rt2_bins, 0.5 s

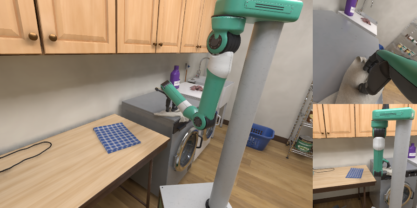R 168 -443 871, 2 -3 -100, -77 -64 1, 50, tips 22 23 154, 30 93 154, 6 94 155. Camera 517 780 1393, -17 -92 -35, -99 15 8

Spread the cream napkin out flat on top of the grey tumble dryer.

0 130 142 129 127 128 127 140 128 128 128 128 128 128 127 128 128
